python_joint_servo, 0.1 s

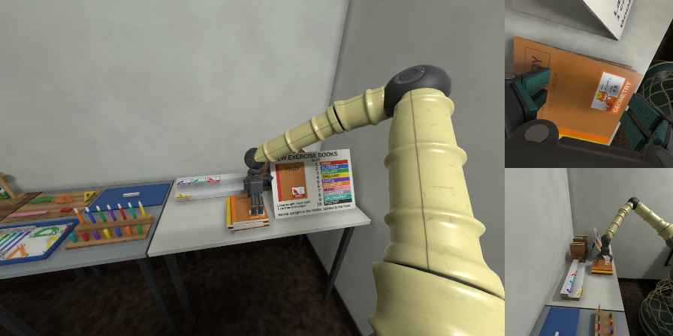R joints 142 43 20 110 -60 -56 145, 684 -365 76, -1 0 -100, -94 35 1, 112. Torso joints 491. Base. Head -29 28. Camera 130 -45 607, 77 -43 -47, -48 -88 0
arm.servo_j([2.487, 0.754, 0.344, 1.924, -1.046, -0.972, 2.530])
arm.gripper.move(0.112)
torso.move(0.491)
base.move(0.000, 0.000, 0.000)
head.move(-0.505, 0.490)

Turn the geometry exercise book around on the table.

arm.servo_j([2.460, 0.751, 0.339, 1.920, -1.064, -0.945, 2.536])
